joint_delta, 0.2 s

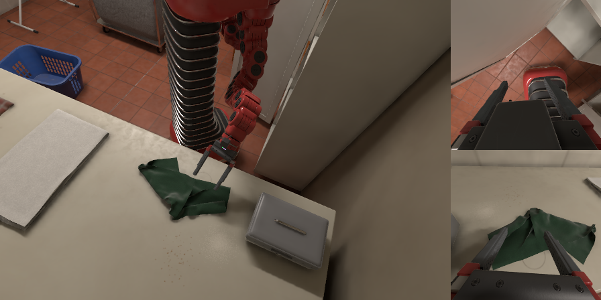R joints 95 16 23 22 6 -32 -149, -295 -719 989, -67 -42 -61, -53 85 0, 80. L joints -6 4 -33 36 -87 -39 -50, 407 169 745, 0 0 -100, 0 -100 0, 80. Torso joints 613. Camera -451 -1032 1750, 29 45 -84, 92 -38 12

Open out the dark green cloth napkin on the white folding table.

R551496499512557502464500 L500500500500500500501500
